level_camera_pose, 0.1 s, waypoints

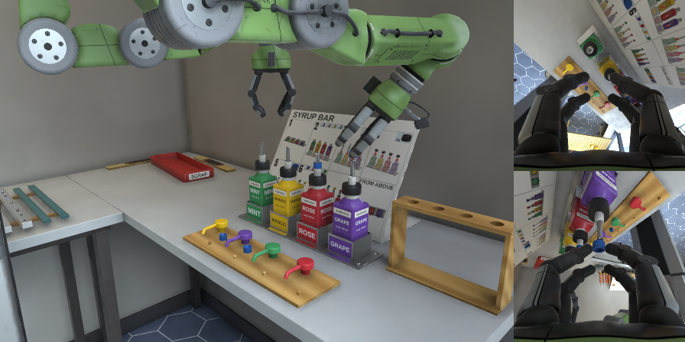R 184 175 822, -60 78 18, -28 0 -96, 17, tips 18 -17 146, 18 16 146, -18 15 146, -18 -15 145. L 33 121 994, 0 100 0, 100 0 0, 29, tips 19 22 146, 18 -23 147, -18 -22 147, -18 22 146. Base. Camera 1220, -1 27 96, 100 3 0
R546544455440578518472500404017t500500500i500500500m500500500r500500500 L508530498500600500600500500029t500500500i500500500m500500500r500500500 B500500500

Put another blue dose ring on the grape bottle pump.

R546547455440578518472500404015t500501500i500499500m500499500r500499500 L508530498500600500600500500028t500501500i500501500r500499500 B500499500
